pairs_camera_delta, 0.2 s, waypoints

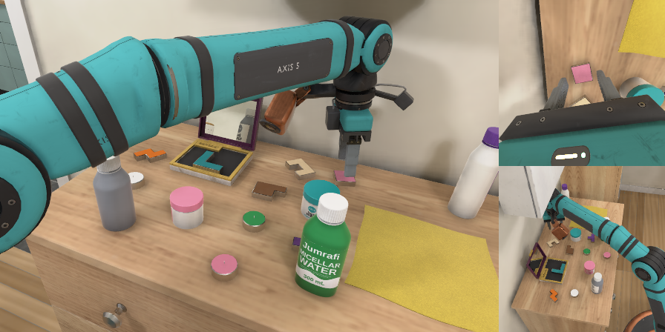R 192 -9 700, 6 84 53, -5 54 -84, 55. Camera 404, 5 -84 -54

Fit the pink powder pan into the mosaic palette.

position x=+0 y=+18 z=+10 rotation rx=+0.0 ry=+0.1 rz=-0.1
